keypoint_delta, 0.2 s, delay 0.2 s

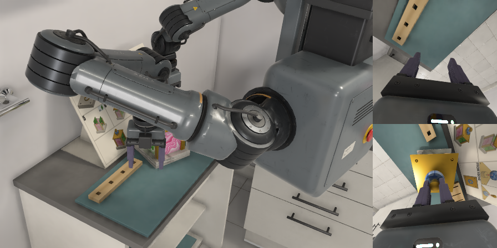R -35 627 1107, 0 100 0, -70 0 71, 24. L -70 674 866, 0 100 0, 100 0 0, 70. Camera 824, 3 53 85, 100 -6 0

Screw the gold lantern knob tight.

R499500500468500512535500488 L500500500
